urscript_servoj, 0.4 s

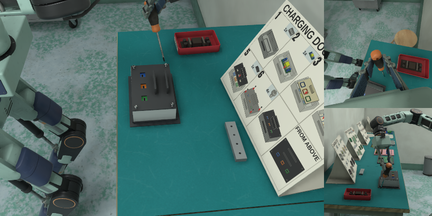R joints 42 71 83 93 -37 73 -78, 482 175 178, -28 49 -83, 87 49 0, 32. Torso joints 356. Base. Camera 435 -707 687, 6 67 -74, 100 -8 0
servoj([0.7356, 1.2345, 1.4476, 1.6304, -0.6474, 1.2697, -1.3682])
rq_move(196)
set_torso([0.356])
set_base([0.000, 0.000, 0.0000])

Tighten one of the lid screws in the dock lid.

servoj([1.0447, 1.4669, 1.4924, 1.7076, -0.5064, 1.1527, -1.3941])
rq_move(255)
set_base([0.000, 0.000, -0.0001])
